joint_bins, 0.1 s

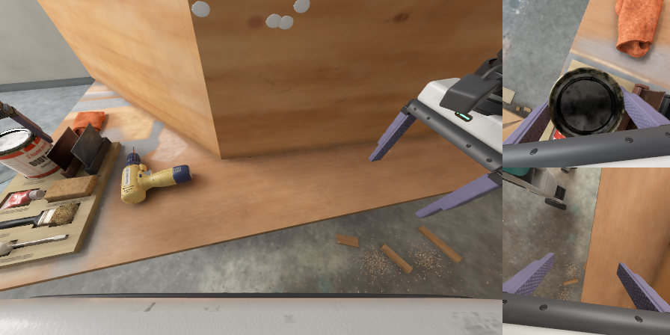R joints 104 69 -78 127 -72 108 -41, 330 -290 1093, 1 -3 -100, 98 21 0, 121. L joints 91 69 -85 49 80 -80 22, 508 694 1008, 21 20 -96, 66 -75 -1, 112. Torso joints 402. Base. Head 0 51. Camera 145 0 1365, 62 0 -78, 0 -100 0

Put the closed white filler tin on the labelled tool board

128 128 128 128 128 128 128 240 128 128 128 128 128 128 128 204 128 128 128 128 128 128
